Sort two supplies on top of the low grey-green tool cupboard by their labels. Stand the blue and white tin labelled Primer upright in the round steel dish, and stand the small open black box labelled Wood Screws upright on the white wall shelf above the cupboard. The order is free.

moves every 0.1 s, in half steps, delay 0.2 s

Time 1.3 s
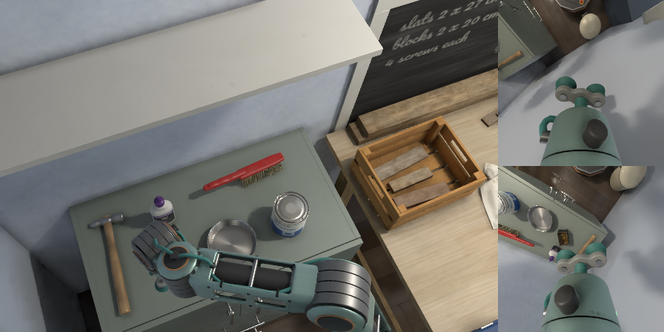C563 R468769324500600500461500408040e544705299 L421739209499600500461500408040e497706185

hold
R505506508
R512516521500498500500
R523532542500496500500
R535546559500494500500
R542556573500492500500
R546560579500492500500
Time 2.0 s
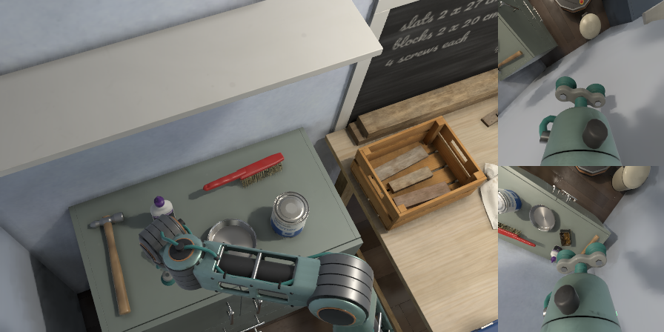C563 R472774330501600500463500407040e545706302 L421740209499600500462500408040e497706185

R546560579500492500500
R548560576500492500500
R550560576502492500500
R552558576502492500500
R554558574502492500500
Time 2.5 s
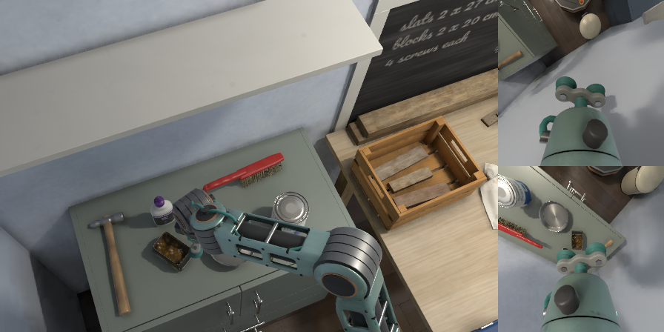C563 R485791352500600500471500404040e550709315 L421740209499600500462500408040e497706185

R556556574500492500500
R558556574500492500500
R562556573502492500500
R566554571502492500500
R568548569500492500500
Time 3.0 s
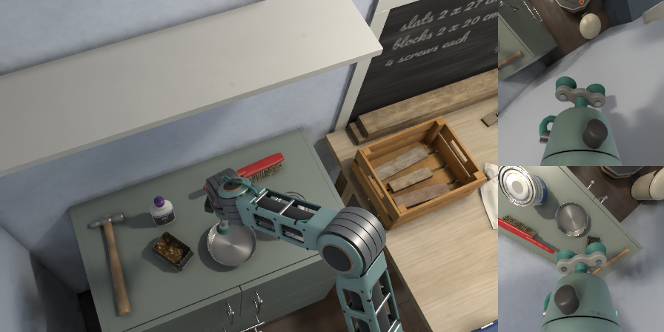C563 R501806372500600500478500402040e554714326 L421740209499600500462500408040e497706185

R575546566500492500500e529522542
R581542560502492500500e537520537
R588536553502492500500e541514531
R594532547502492500500e540510523
R593538539502492500500
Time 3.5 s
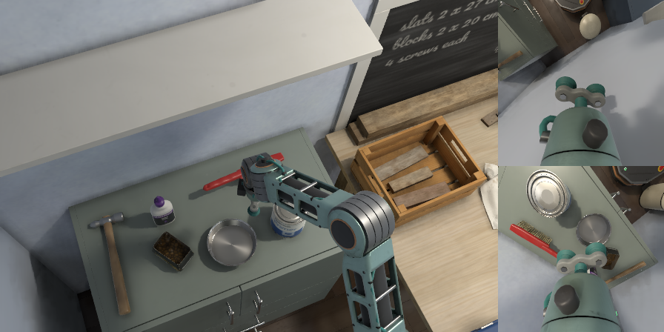C563 R521818388500600500486500401040e562720336 L421740209499600500462500408040e497706185

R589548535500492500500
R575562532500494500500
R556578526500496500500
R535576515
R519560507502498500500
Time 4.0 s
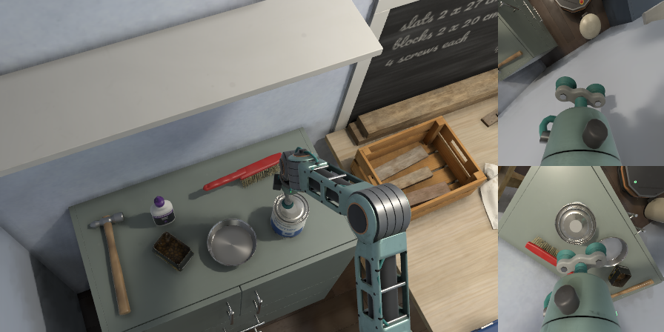C563 R542833397499600499492499400040e570726345 L421739209499600500462500408040e497706185

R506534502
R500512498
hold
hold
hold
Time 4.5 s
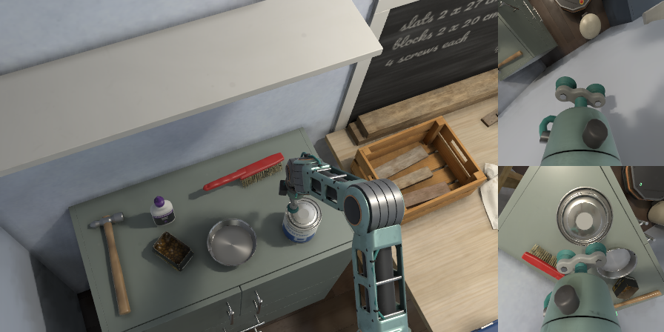C563 R544841397500600500493500400040e569731348 L421740209499600500462500408040e497706185

R515504493500500500460
R533508485
R550514474
R560520469
R552528474
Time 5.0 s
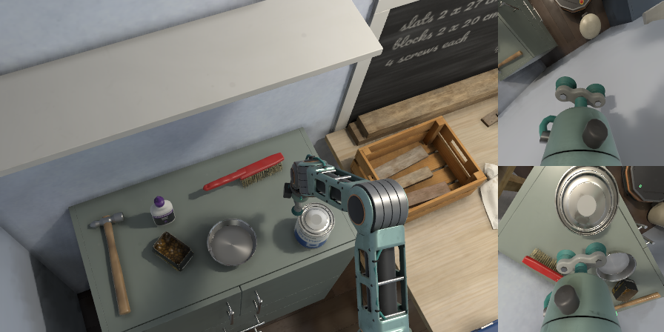C563 R550843395500600500493500400000e573730348 L421740209499600500462500408040e497706185

R531532486e519512513
R513536493e509520517
R504536498e499524518
R500532500e495524514
R500524500e497518512
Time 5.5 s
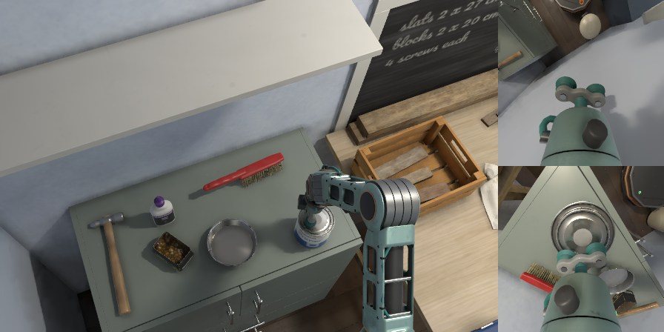C563 R558852391499600500493500400000e577733351 L421740209499600500462500408040e497705185

R500514498
hold
hold
hold
R498488498
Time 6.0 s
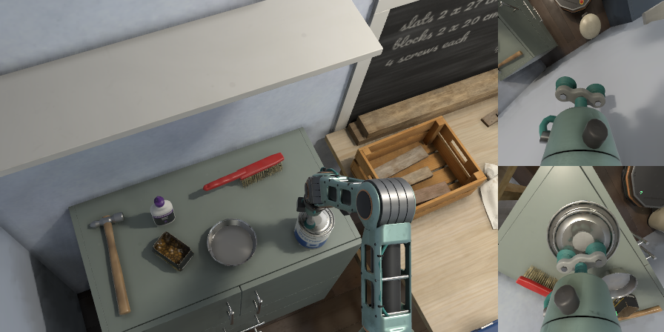C563 R558854391499600500493500400000e577735352 L421740209499600500462500408040e497705185

R492466497500502500500
R469436492500506498500
R447420484500510498500
R420422476500514500500
R402442474500516500500
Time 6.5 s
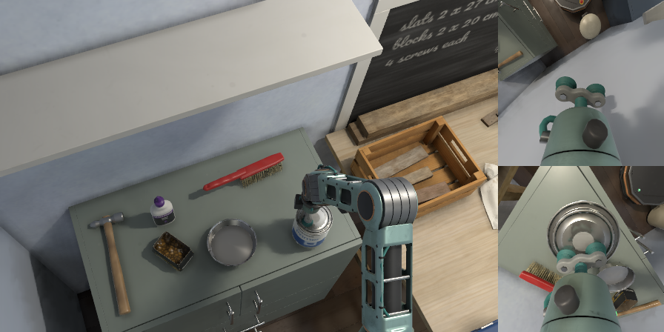C563 R552845390500600500489500401000e575728347 L421739210499600500461500408040e497706185

R391468472500518500500
R390486475500518500500e447508494
R390492475500518500500
R389492471500518500500
R393494468500518500500
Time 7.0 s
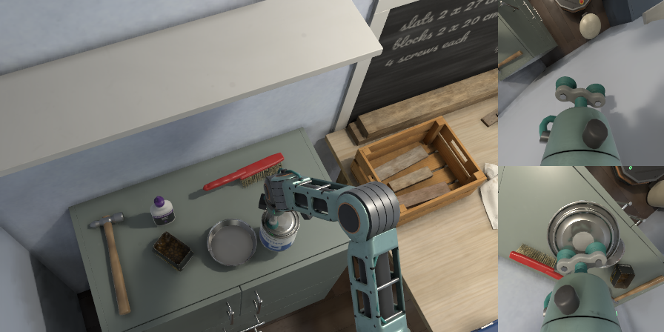C563 R525838383500600500473500404000e562727343 L421740210499600500461500408040e497706185

R399498470500518500500
R422502478498514500500
R449506486498508500500
R477502494500504500500
R496496498
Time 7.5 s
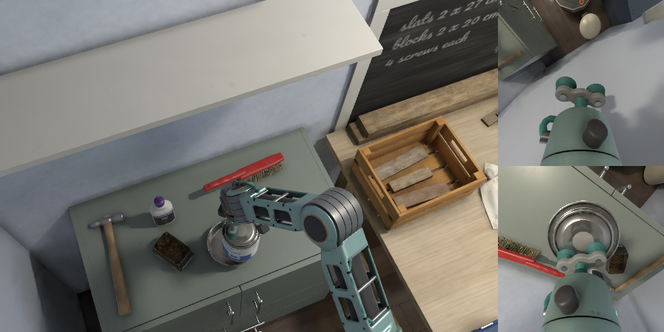C563 R502840377500600500460500408000e547732342 L420740209499600500462500408040e497706185

hold
R502492498
hold
hold
R504492498498494500530
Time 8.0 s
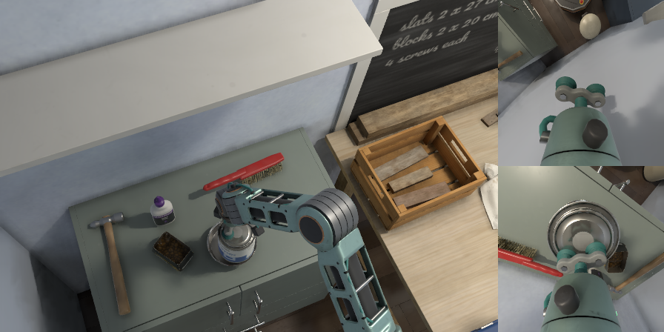C563 R501840377500600501459500409000e547732342 L421740209499600500462500408040e497706185

R506486494500486500500
R509480489500478498500
R511480487500472498500
R511496485500468498500
R509514485500468500500
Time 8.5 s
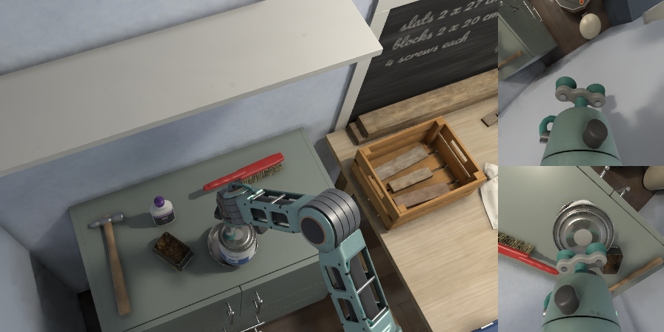C563 R502837375500600501473501404040e547729340 L421739209499600500462500408040e497706185

R507522491498474500500
R506520496498482500500
R506512496
hold
R500498498
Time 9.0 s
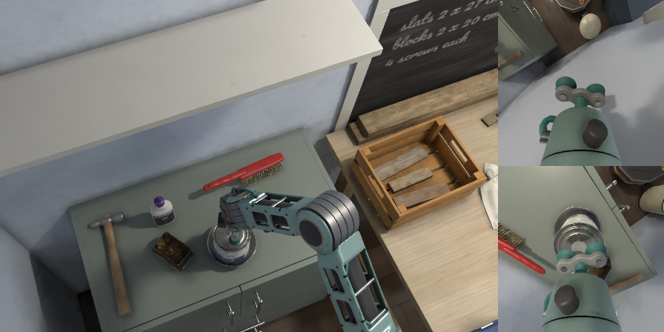C563 R504841373500600500492500400040e546730339 L421740210499600500462500408040e497706185

hold
hold
hold
R492510507500500500460
R485522511
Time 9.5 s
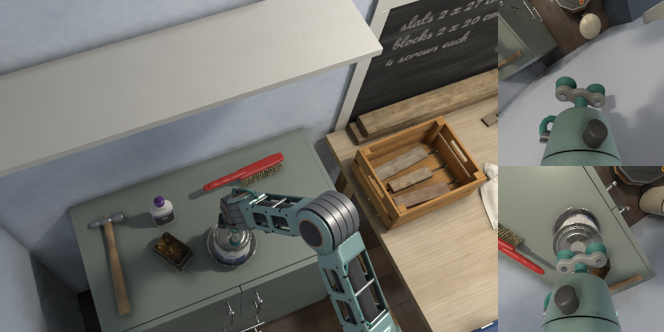C563 R504841373500600500492500400040e546730339 L421740209499600500462500408040e497706185

R483536509
R487546507
R494544504
R498534502
R500524500
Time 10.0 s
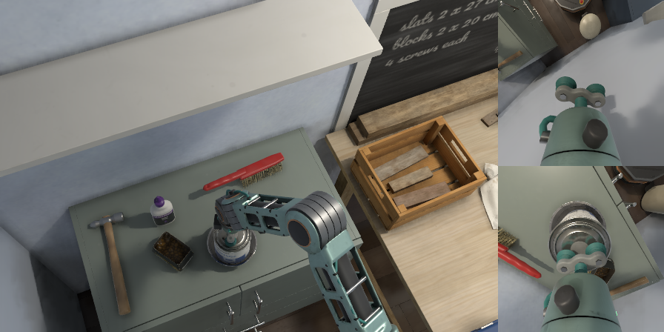C563 R501849375500600500492500400000e542736342 L421740209499600500462500408040e497706185

R502530500
hold
R500530502
hold
L497500508
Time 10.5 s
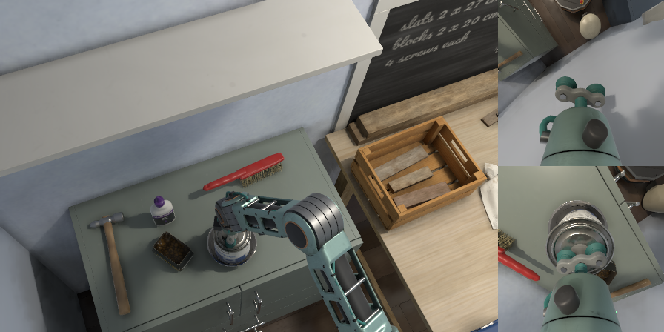C563 R501851375500600500492500400000e540738343 L421739208499600501462500408040e497706185

R502526500
R502512500
R502498502
R500490504
R500484504
R500484506
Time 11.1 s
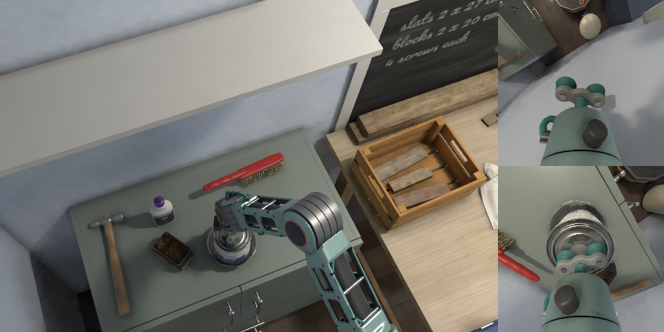C563 R501851375500600500492500400000e541738343 L421740209499600500462500408040e497706185

R500490506
R500500504 L502500496
R500508502500500500530
R500504500
hold
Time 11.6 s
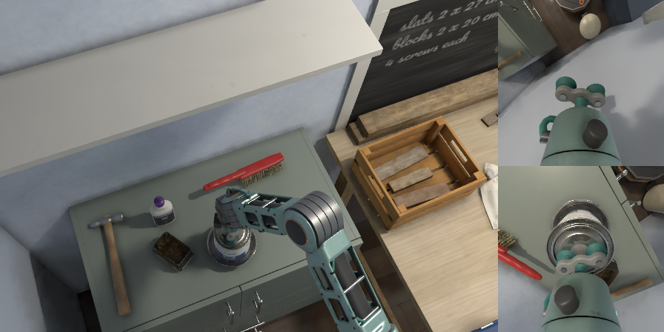C563 R501851377500600500492500400000e541738343 L421739209499600500462500408040e497706185

hold
hold
hold
hold
hold
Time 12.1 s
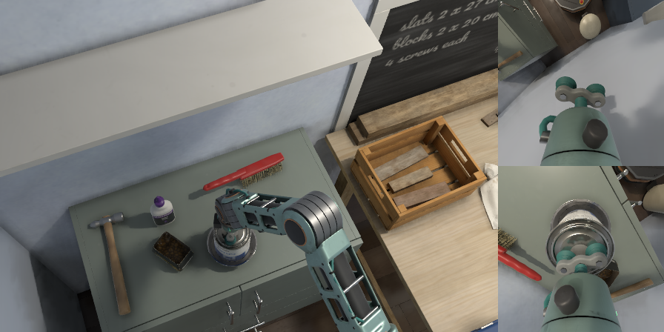C563 R501851377500600500492500400040e541738343 L421739209499600500462500408040e497706185

R496484498
R486464499496502502500e514486499
R458450497489504509500
R429448496481508516500
R406460497478510522500
R393478496474512524500
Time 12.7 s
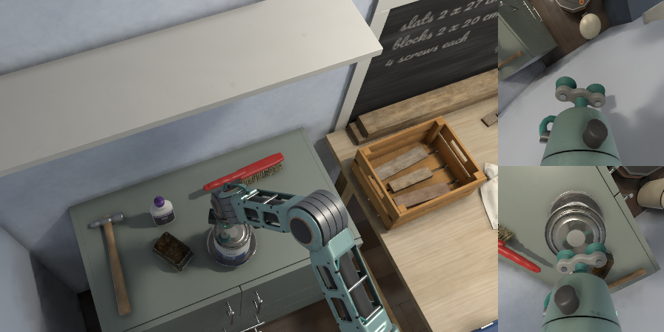C563 R495844376495600494490494401040e543737343 L421739209499600500462500408040e497706185

R389492497470512524500
R387500495470512526500
R389504495472512526500
R393506492472514526500
R403510488472516526500
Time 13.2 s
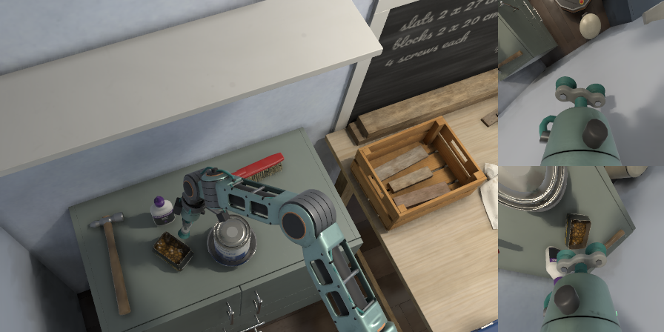C563 R463840375471591471484465408040e538754350 L421740209499600500462500408040e497706185

R415514485472518526500
R430516479474522526500
R442516474474524526500
R457516467476526524500
R473520462478528522500
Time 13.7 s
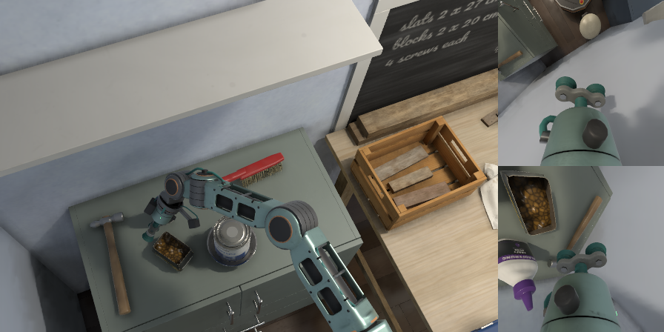C563 R442843371447573458479441422040e535773354 L421740209499600500462500408040e497706185

R488522455477530520500
R500522450479530518500
R516524445479532516500
R529524442481534514500
R542526443483534511500
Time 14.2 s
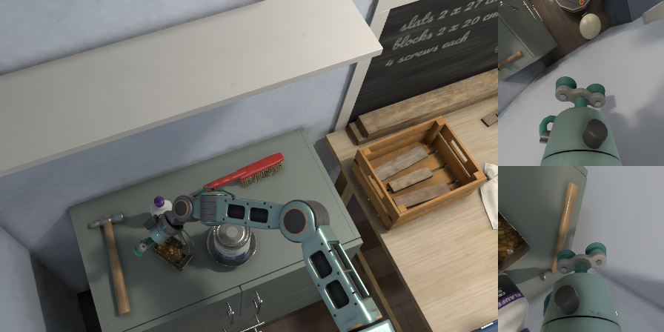C563 R440848359425555463472424442040e545780360 L421740209499600500462500408040e497706185

R548524442483534509500e564528523
R550522450485534509500e560530517
R549518460485536509500
R546518470485536511500
R542518479487536511500
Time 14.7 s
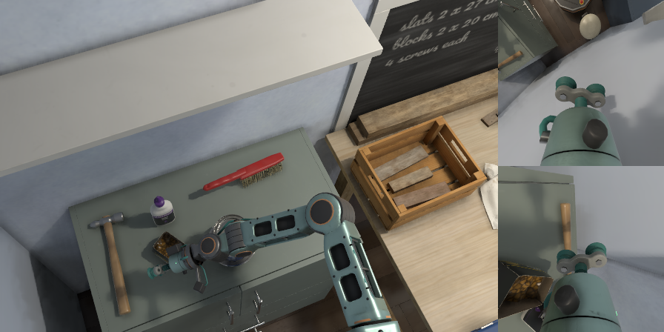C563 R450853347413545480465415461040e559784364 L421739209499600500462500408040e497706185

R541516489489536509500
R540512497489536509500
R539510505489538511500
R537508511489538511500
R535508517491536511500
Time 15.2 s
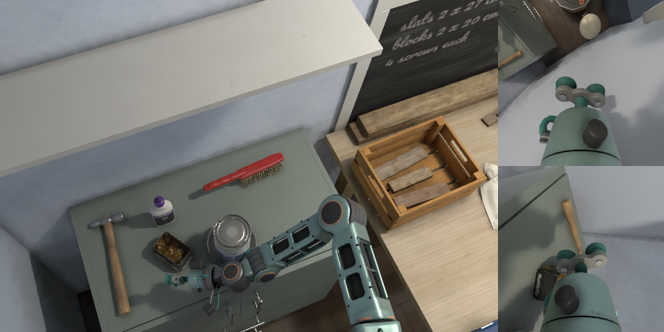C563 R462857343407535509464408486040e568793366 L421739209499600500462500408040e497706185

R532506522491536509500
R532504528491538509500
R531502534493538511500
R527502538493538511500
R523500538493534509500
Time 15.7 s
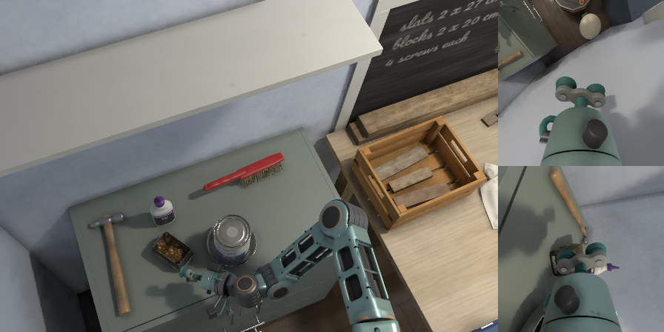C563 R471859350412530537470405505040e569799365 L421739209499600500462500408040e497706185

R519500533494528506500
R514500523498520506500
R507500513500512504500
hold
hold
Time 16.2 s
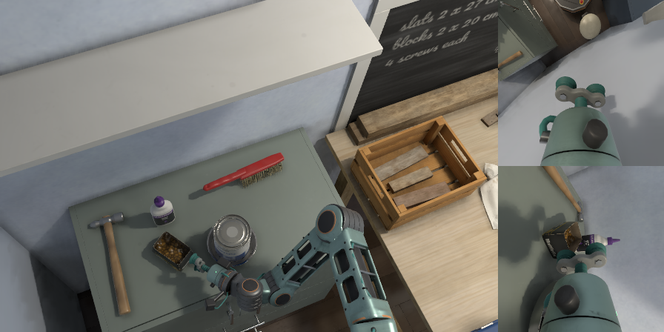C563 R476859357420527554478404515040e567803364 L421739209499600500462500408040e497706185

hold
R496514502500500500460
R489532509
R477544518e481522491
R468546525
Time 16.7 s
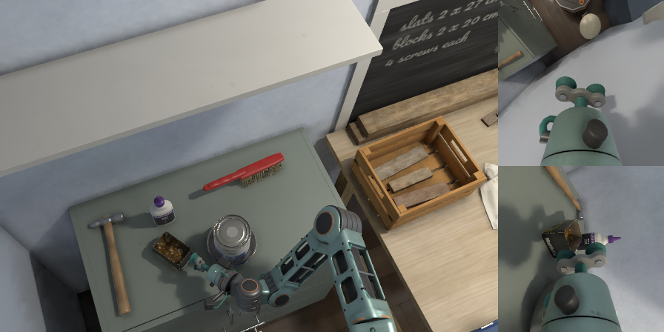C563 R475862358421527555478404515040e565804364 L421739209499600500462500408040e497706185

R470534522
R475518518
R479506516
R481502514
R489500509500502498500
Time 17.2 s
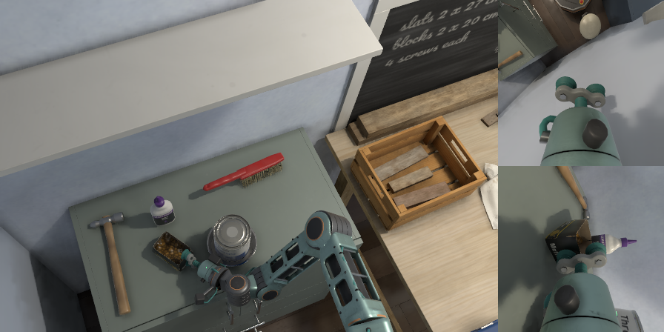C563 R468870364421526555478404515000e561807362 L421740209499600500462500408040e497706185

hold
hold
hold
hold
R500500502502500504500
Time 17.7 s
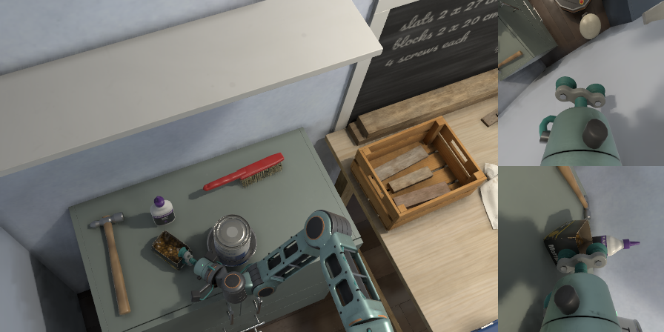C563 R466870365422529555477404516000e561806362 L421740209499600500462500408040e497706185

R500490500
R500472500505500508500
R502450498509500515500
R504432496518500525500
R504424496523500532500
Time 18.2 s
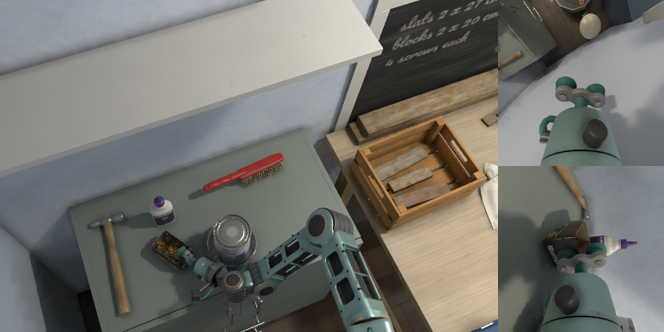C563 R467865365421527555478404515000e562804363 L421740210499600500462500408040e497706185

R502432498525500536500e479538486
R500448500523500536500e480550481
R502466502520500528500e485546483
R500478500514500521500e487534487
R500490500
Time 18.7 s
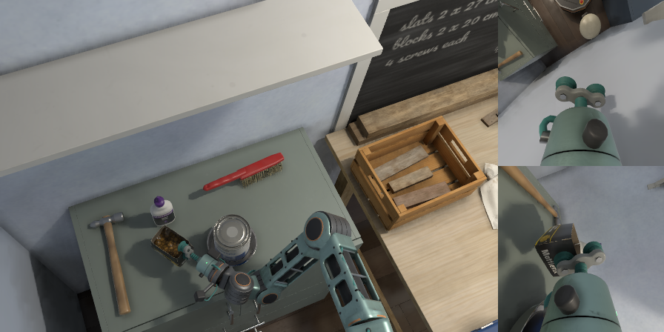C563 R468851364418503557498400502000e561807362 L421739209499600500462500408040e497706185

hold
hold
hold
R492478497505496508500e502508498
R481458491505492508500e510496503
R469432488505486508500e513476509
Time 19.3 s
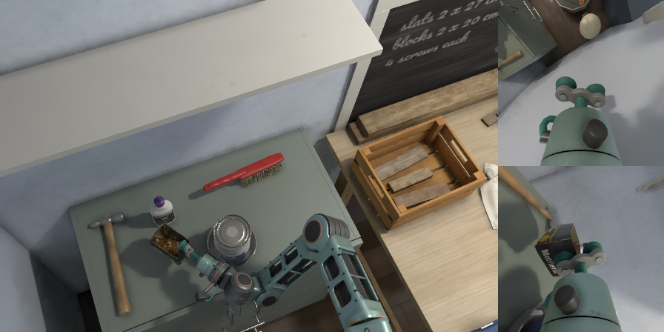C563 R468849364418498557502400499000e561810361 L421740209499600500462500408040e497706185

R461412485507482508500e505458512
R456400481505480508500e507444513
R459392483505482508500
R463390487505482508500
R467388491505484508500
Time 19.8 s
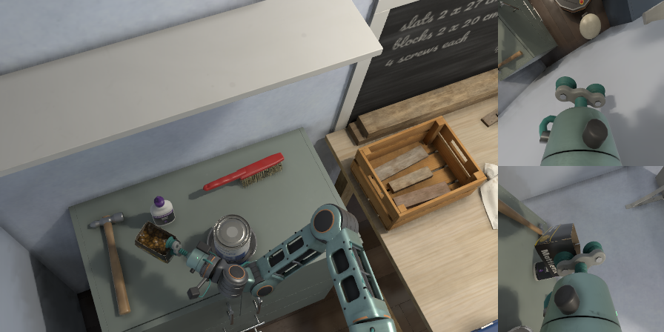C563 R460832360412498547502400499000e565800364 L421740209499600500462500408040e497706185

R475384494503486508500
R484380499502490506500
R492380501
R500380502503498508500e526468502
R506380498503496508500
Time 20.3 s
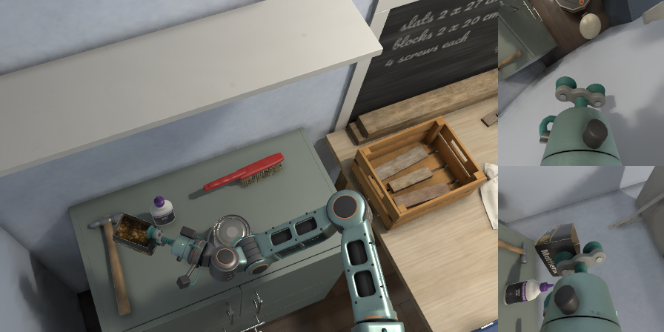C563 R452801358406498535502400499000e573782367 L421740209499600500462500408040e497706185

R505382492
R505380484503494510500
R502382476503492510500
R504384470503492508500
R503384468503492508500
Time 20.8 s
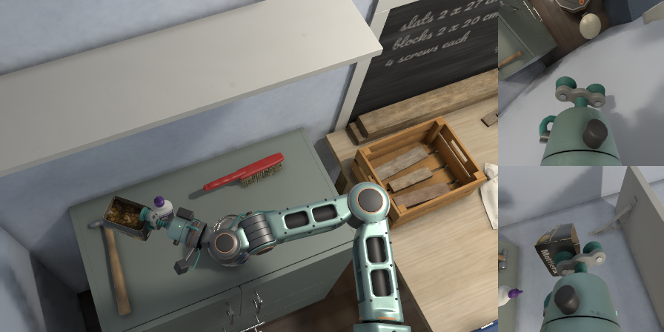C563 R453772357405498532502400500000e578772366 L421740210499600500462500408040e497706185

R504384472503494508500e489466493
R504382476503494508500
R504384480
R505382484503498510500
R505384488503498510500
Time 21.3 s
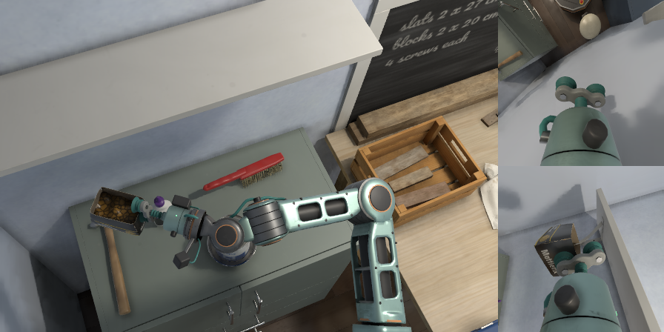C563 R454745351403499526501400500000e575762364 L421740209499600500462500408040e497706185

R507382491503498512500
R508382495503500514500
R506382502
R503386516503502512500e480458477
R499394532e476464478
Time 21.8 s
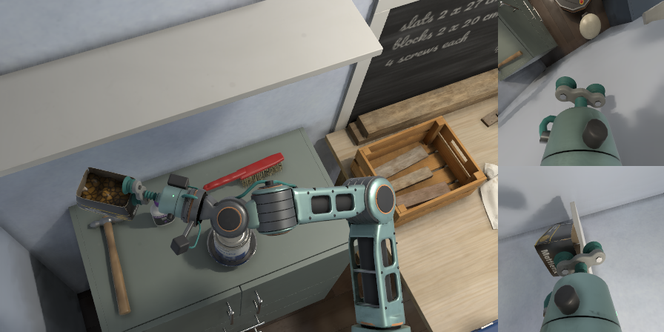C563 R455712349403497524503400500000e570744357 L421740209499600500462500408040e497706185

R495410559503502510500e476474482
R490432583e479482488
R486462601e480496498
R483486610e476508504
R479508612e475516508
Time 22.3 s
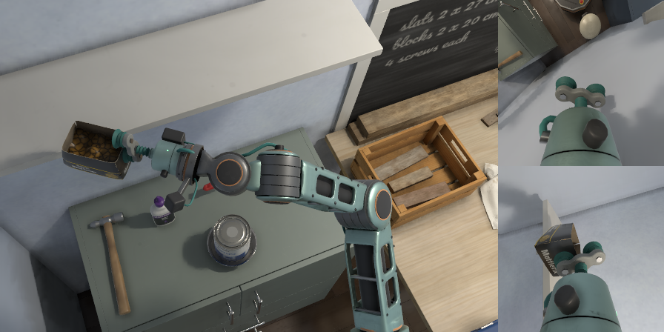C563 R454691360403497525503400499000e566737351 L421740209499600500462500408040e497706185

R478520608e473518508
R482532598e477528512
R485544583e479534518
R488544557e492536523
R495538533e502534524
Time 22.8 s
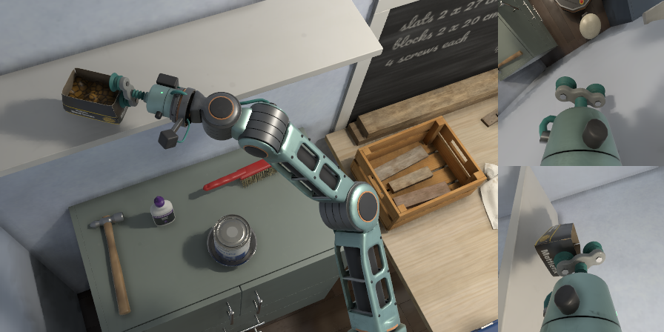C563 R449694390403496525504400499000e558739351 L421740209499600500462500408040e497706185

R499528512e510532523
R500520502503500510500e512528521
R500508498503500512500e507520517
R500502498e501514510 Le498492498
Re501510510
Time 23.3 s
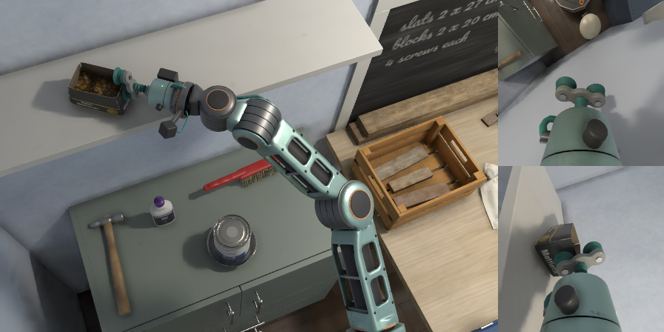C563 R448704397403496526504400499000e559744354 L421739210499600500461500408040e497707185

Re498510506 Le500494498
Re496510506
Re497510508
hold
hold
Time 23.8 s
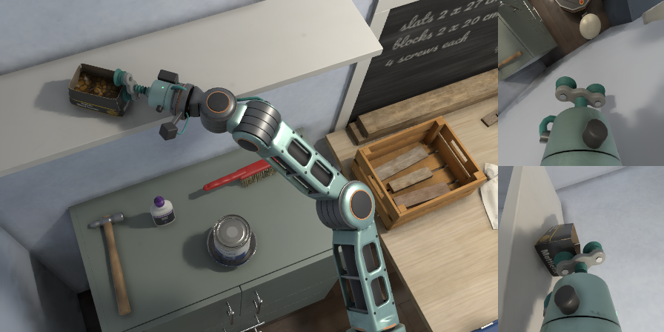C563 R448704397403495526505400499000e559744354 L421740209499600500462500408040e497707185

R498500500502500502530
hold
hold
hold
hold
hold
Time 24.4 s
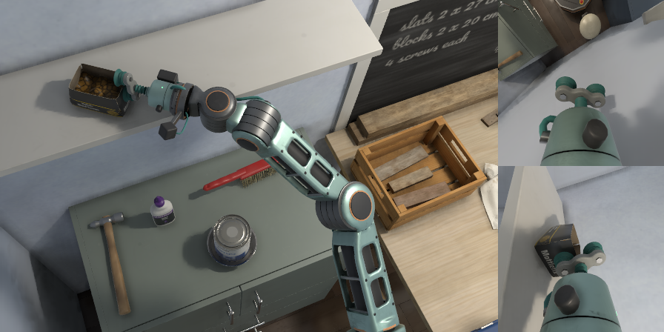C563 R448704397403495526504400499040e559744354 L421740209499600500462500408040e497706185

R502500500
R518498495
R537494489
R563488483500500500500
R587482479
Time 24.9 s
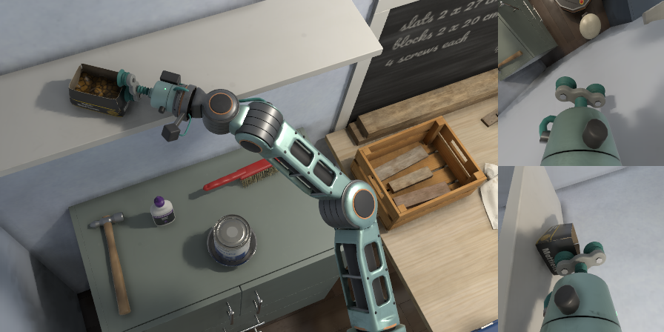C563 R451703396404494526506400498040e563745356 L421740209499600500462500408040e497707185

R596478476
R592476477
R571480480
R547486486
R522494494
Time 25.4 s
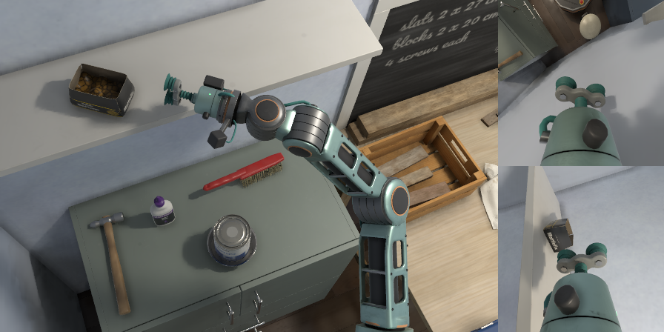C563 R473698390404493526506400498040e581748359 L421739209499600500462500408040e497707185

R506498498
hold
hold
hold
hold
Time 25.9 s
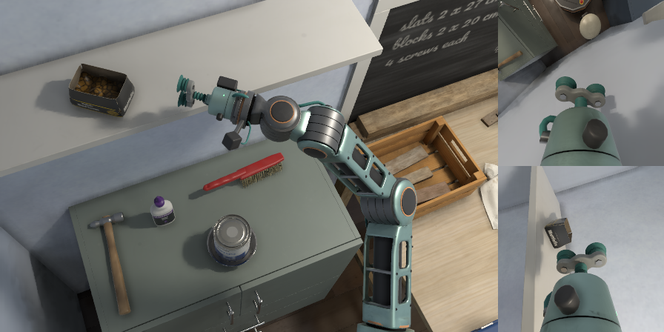C563 R476698389404494526506400498040e583748359 L421740209499600500462500408040e497707185

hold
hold
hold
hold
hold
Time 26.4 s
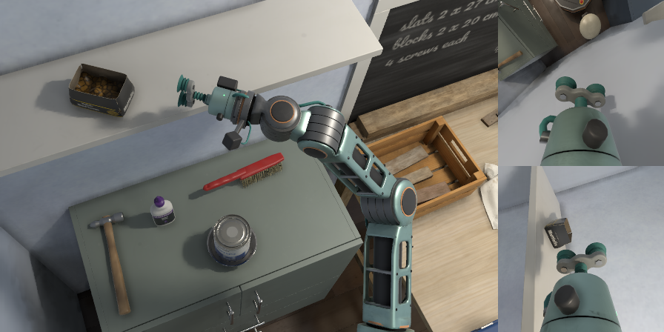C563 R476697389404494526506400498040e583748359 L421740209499600500462500408040e497706185

done
